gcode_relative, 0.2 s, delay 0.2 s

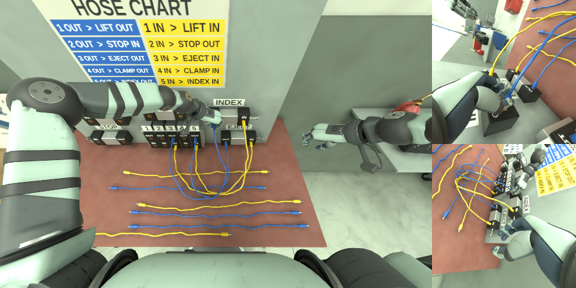R 424 -322 1125, 23 -14 -96, 51 86 0, 22, tips 12 22 104, 20 56 105, 5 57 106, -8 34 55. L 572 9 1053, 36 0 -93, 0 100 0, 6, tips 12 -31 104, 19 -49 105, 3 -50 105, -8 -34 52. Base. Head 0 54. Camera 127 -3 1545, 58 0 -81, 0 -100 0

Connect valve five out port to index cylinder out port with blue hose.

T1 G91 G1 X-0.3 Y-0.1 Z0.1 A0.0 B0.0 C0.0 S21.8
T2 G91 G1 X3.1 Y0.8 Z0.9 A0.1 B-0.2 C-0.8 S0.0
T2 M100 (ring) 0.0 0.0 -1.5
